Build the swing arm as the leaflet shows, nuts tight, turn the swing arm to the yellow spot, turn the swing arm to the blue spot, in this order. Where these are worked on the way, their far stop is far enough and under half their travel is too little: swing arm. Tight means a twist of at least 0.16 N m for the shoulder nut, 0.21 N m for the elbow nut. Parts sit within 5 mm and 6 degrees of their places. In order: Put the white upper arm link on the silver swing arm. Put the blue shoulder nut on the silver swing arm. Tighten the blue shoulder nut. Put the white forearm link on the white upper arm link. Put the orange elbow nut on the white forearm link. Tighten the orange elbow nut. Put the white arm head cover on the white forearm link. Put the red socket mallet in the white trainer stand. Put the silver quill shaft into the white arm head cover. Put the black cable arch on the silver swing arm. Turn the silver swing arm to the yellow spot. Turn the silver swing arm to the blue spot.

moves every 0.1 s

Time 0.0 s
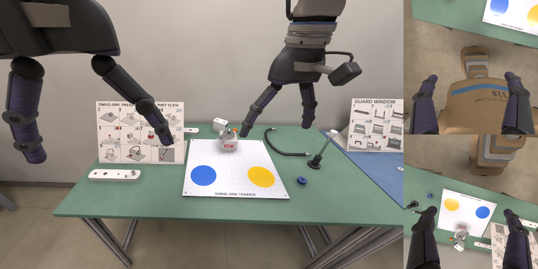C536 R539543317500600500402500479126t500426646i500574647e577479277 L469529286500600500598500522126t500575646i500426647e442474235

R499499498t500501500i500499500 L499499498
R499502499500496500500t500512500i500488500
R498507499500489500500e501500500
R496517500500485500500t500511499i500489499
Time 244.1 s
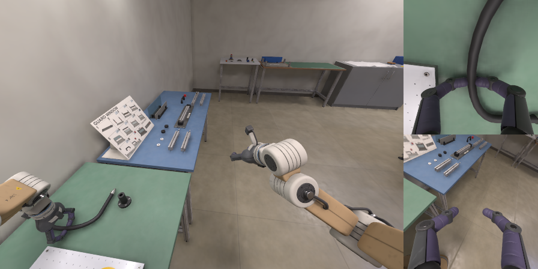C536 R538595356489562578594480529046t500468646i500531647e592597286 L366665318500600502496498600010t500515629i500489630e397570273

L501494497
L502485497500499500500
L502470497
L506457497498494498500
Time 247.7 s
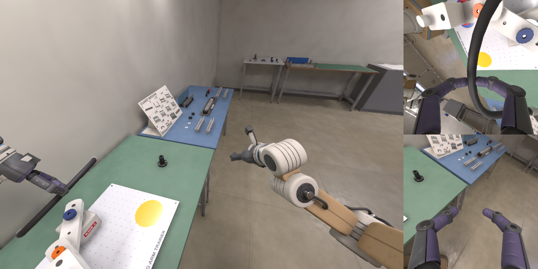C536 R538595356489562578594480529046t500468646i500531647e592597287 L407594313557582501431547555010t500515630i500489630e374526257

B463516515
B473512511
B485506506
hold
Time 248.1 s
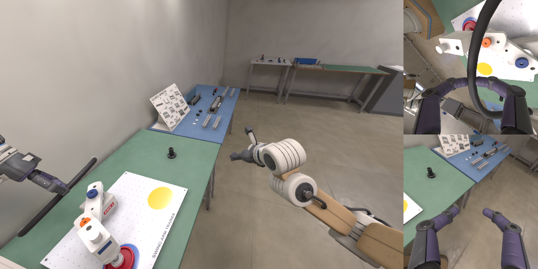C536 R538595357489562578594480529046t500468646i500531647e591598288 L407594314557582501431547555010t500515630i500489630e374526258

L502499501500500501500
hold
hold
hold
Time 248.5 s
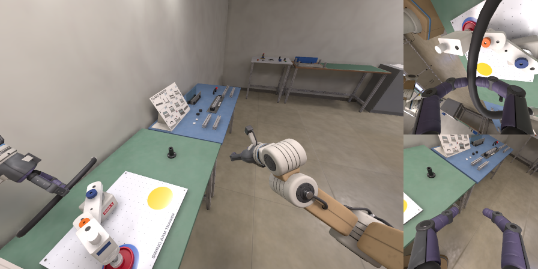C536 R537595356489562577594480529046t500468646i500531647e591597286 L406594313556583500431546555010t500515630i500489630e373526256

L501497497
hold
hold
hold
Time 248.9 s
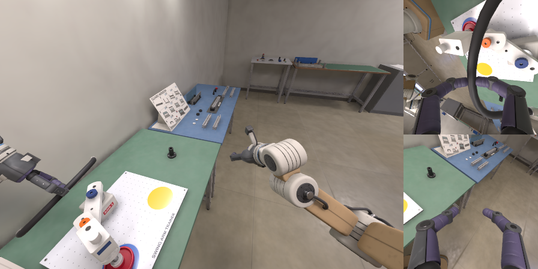C536 R538595356489562578594480529046t500468646i500531647e592597287 L407594313556583501431546555010t500515630i500489630e373526256

hold
L501493499499494496500
L501487499498488491500e492503490
L500484500496482485500
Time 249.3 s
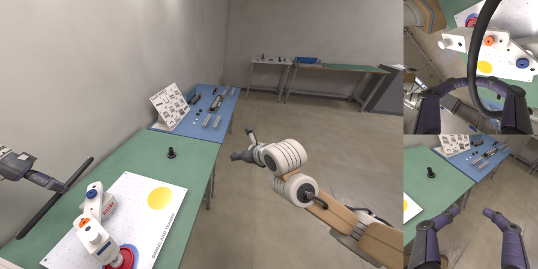C536 R538595356489562578594480529046t500468646i500531647e592597286 L407592313561579504429552548010t500515630i500489630e371527253

L499482502495477480500
L498482505495474475500
L497482508494472471500
L495483511493473469500
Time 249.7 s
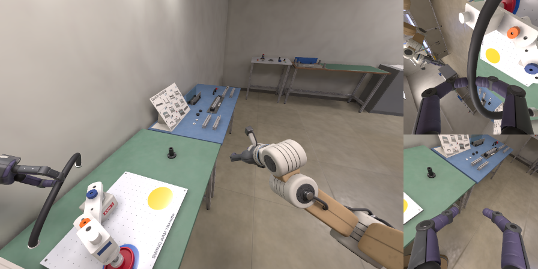C536 R538595356489562578594480529046t500468646i500531647e592597286 L406584316579556525440578517010t500515630i500489630e363539241

L495484515493475469500
L496488517493478471500
L497493517493482473500
L498499515494486477500
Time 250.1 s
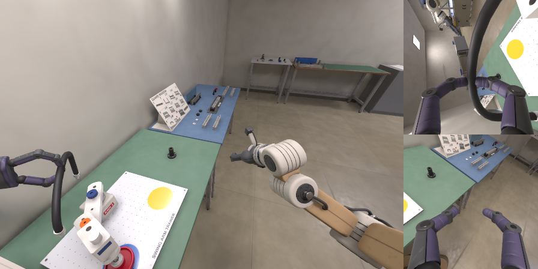C536 R538595356489562578594480529046t500468646i500531647e592597286 L404579324585525547476597492010t500515629i500489630e360553232

L499503512496489483500
L500506507497493490500
L502508502
L503508500
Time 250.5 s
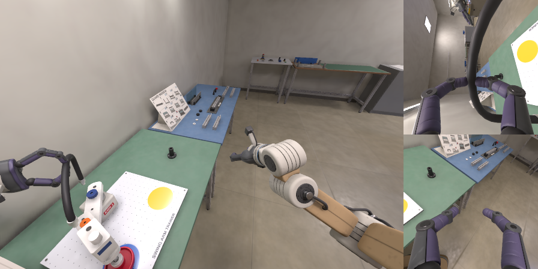C536 R538595356489562578594480529046t500468646i500531647e592597286 L404581328583514554493599485010t500515629i500489631e361559231

L502506499
hold
hold
hold
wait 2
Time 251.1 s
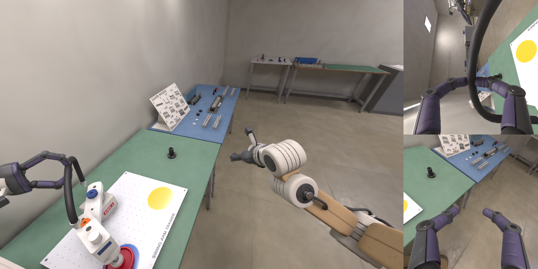C536 R538595356489562578594480529046t500468646i500531647e592597286 L404584328583514555493599486010t500515629i500489631e362560231

hold
hold
L501499500
hold
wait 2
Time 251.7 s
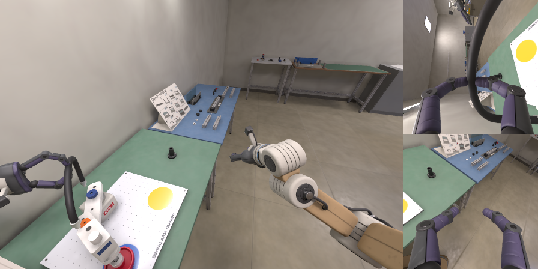C536 R538595356489562578594480529046t500468646i500531647e592597286 L404584328583514555493599486010t500515629i500489631e362560231

L503503499503500497500
L503508499505500494500
L503508499505500494500
L502505498504500495500
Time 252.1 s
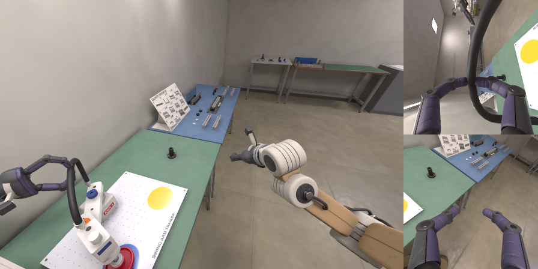C536 R538595356489562578594480529046t500468646i500531647e592597286 L404587328583505555500600491010t500515629i500489631e363565231

L502503498504500496500
L501502499
L501500499501500499500
hold
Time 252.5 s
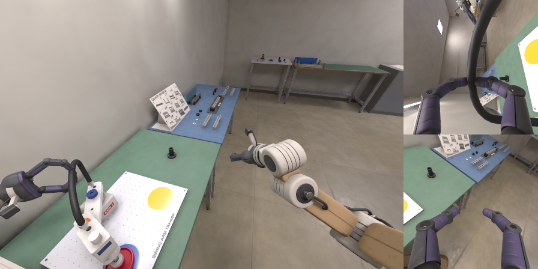C536 R538595356489562578594480529046t500468646i500531647e592597286 L404588328584500555504600494010t500514629i500488631e364567231

Lt500490494i500516491
hold
hold
L504499498
L505499498
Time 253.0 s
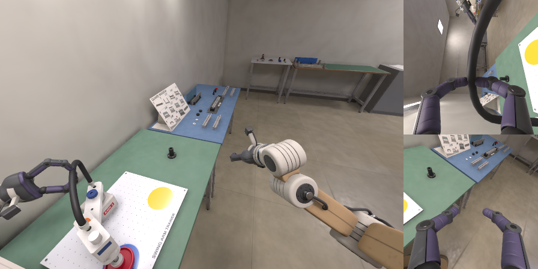C536 R538595356489562578594480529046t500468646i500531647e592597286 L405588328584500555504600494010t500515629i500489631e364568231

L504498498
hold
hold
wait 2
L501499498501500499500
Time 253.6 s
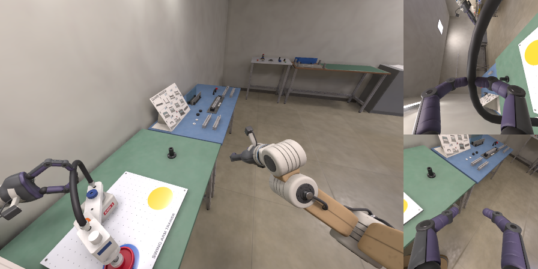C536 R538595356489562578594480529046t500468646i500531647e592597286 L405588328584500555504600494010t500515629i500489631e364568231

L500500497502500498500
L499502497502500498500
L499503497
L500503498501499499500
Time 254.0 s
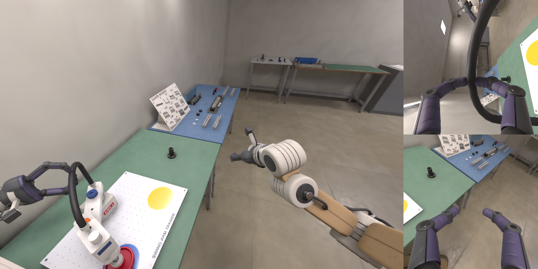C536 R538595356489562578594480529046t500468646i500531647e592597286 L404590327583496555506600497010t500514629i500488631e365569231

L501504498
L501506499500500500500t500491495i500517490
L501498499
hold
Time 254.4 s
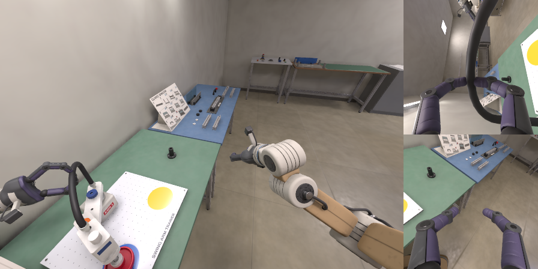C536 R537596356489562578594480529046t500468646i500531647e591597287 L404590327583496555507600497010t500514629i500488631e365570231

Li500519488
Li500518488
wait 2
L502497499
L502496499
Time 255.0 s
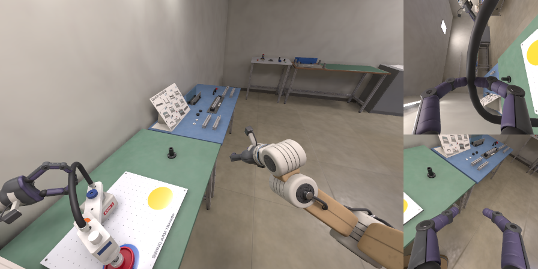C536 R538595356489562578594480529046t500468646i500531647e592597287 L404590327583496555507600497010t500514629i500488631e365570231

L501495500
L500495501
hold
hold
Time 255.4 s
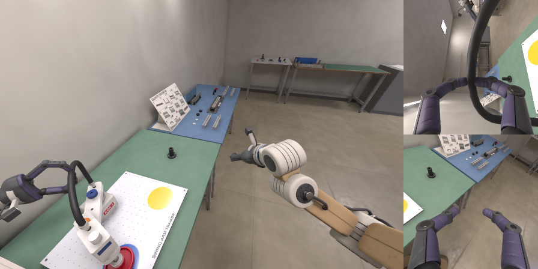C536 R538595356489562578594480529046t500468646i500531647e592597286 L404589328583496555507600497010t500514629i500488631e365569231

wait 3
L502499499
L502500499
L502502499
L502503498
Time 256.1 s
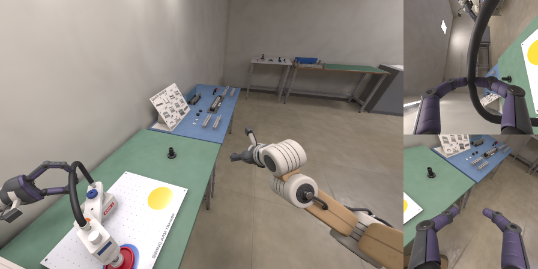C536 R538595356489562578594480529046t500468646i500531647e592597286 L404590328583496555507600497010t500514629i500488631e365570231

L501504498
L502505499
L502507499t500492496
L502505499
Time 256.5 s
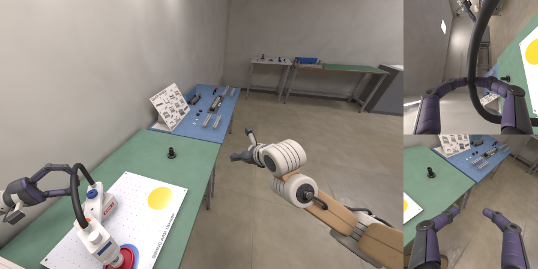C536 R538595356489562578594480529046t500468646i500531647e592597286 L404592328583496555507600497010t500514629i500488631e365571232

L502504498
L502503498
L502503499
hold
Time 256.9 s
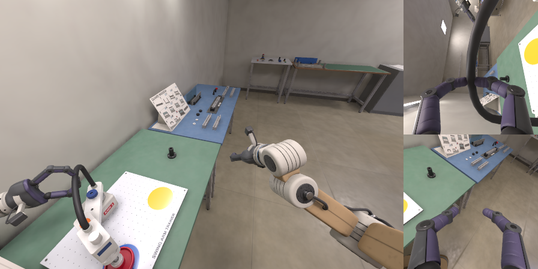C536 R538595356489562578594480529046t500468646i500531647e592597286 L404594328583495555507600498010t500514629i500488631e366572232

hold
hold
L501498499500500500500
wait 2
Lt500492496i500518487
R500499498t500498500i500502500 Lt500495498i500513492
R495499495501498502500 Lt500498499i500504498
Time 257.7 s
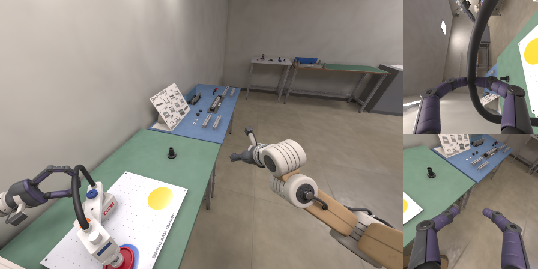C536 R538595356489562578594480529046t500468646i500531647e592597287 L404594328583496555507600498010t500514629i500488631e366572233

R489500491502496504500 Lt500501500i500499500
R481500486502496505500 Lt500503500i500497500
R474499482502496504500 Lt500505500i500494499
R467499480502496504500 Lt500515500i500485499
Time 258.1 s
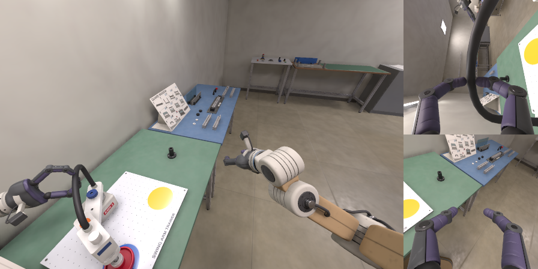C536 R529596351482559578593485533050t500466646i500533647e592597286 L404594328583496555507600498016t500517629i500485631e366572233

R460499478501496504500 L501498498t500512500
R456499477501496504500 L495498494t500507501i500491500
R455500477501495503500 L489498489
R457501479501495503500 L482496484
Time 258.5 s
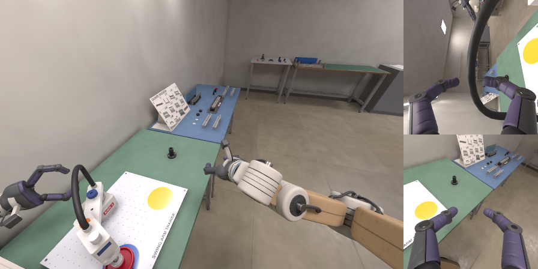C536 R511596343475556579592488538050t500466646i500533647e587591295 L401594326583496555507600498040t500528630i500472631e365571231

R461502482500496503500 L476494481499499502500t500499500i500501500
R466501486500497502500 L472488477494493509500
R473500489500497502500 L474482476490487517500
R479500491 L481478475487484523500
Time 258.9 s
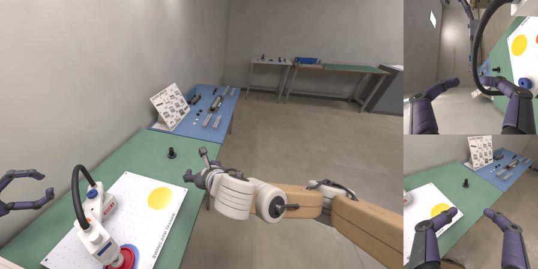C536 R497596337470555578591490541050t500466646i500533647e577588301 L391591318579506561498600492038t500528630i500473631e360561217

R485501494500498501500 L490479478485482525500
R494500497 L500483482485483522500
R499499499 L508486486487485520500
L516491489489487517500
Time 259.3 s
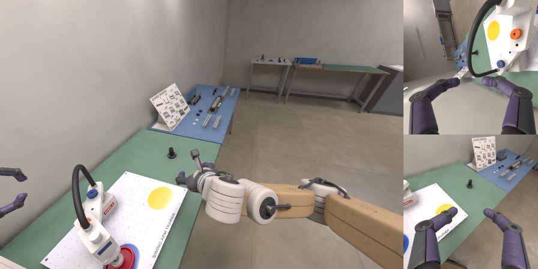C536 R491597336468554578590491543050t500466646i500533647e573588302 L387584310549547573469588465038t500527630i500473631e359540202

L521495492491490514500
L520498495494494509500
L516500498497497505500
L509500499499499502500
